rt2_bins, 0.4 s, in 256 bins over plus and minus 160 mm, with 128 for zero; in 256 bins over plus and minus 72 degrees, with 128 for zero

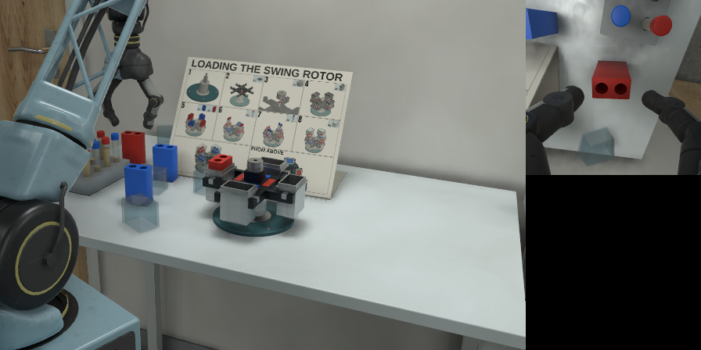R 615 500 121, 0 0 -100, -47 88 0, 65, tips 0 -45 176, 30 123 159, 0 43 178, -30 123 159. Base. Camera -213 -663 514, 70 61 -36, 67 -74 3

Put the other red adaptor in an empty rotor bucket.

0 128 128 126 128 128 128 145 128 128 128 128 128 128 128 128 128 128 128 128 128 128 128
